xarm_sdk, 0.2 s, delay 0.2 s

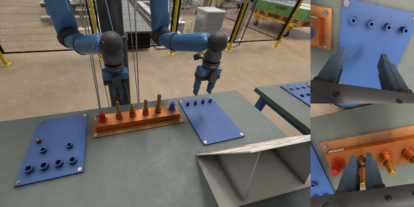R 369 -16 123, 0 -1 -100, -1 100 -1, 15. L 407 367 124, 1 0 -100, -1 100 0, 60. Base. Camera 912 -15 539, -72 22 -65, 25 97 5
right.set_servo_cartesian([369.4, -16.5, 122.7, -179.6, 0.2, -179.5])
right.set_gripper_position(136)
left.set_servo_cartesian([407.2, 366.7, 124.3, 179.9, 0.4, -179.3])
left.set_gripper_position(542)
base.move(0.0, 0.0, 0.0)

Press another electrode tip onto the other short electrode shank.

right.set_servo_cartesian([408.4, 34.4, 130.3, -179.9, 0.0, -179.5])
right.set_gripper_position(55)
left.set_servo_cartesian([407.5, 366.9, 124.1, 180.0, 0.3, -179.3])
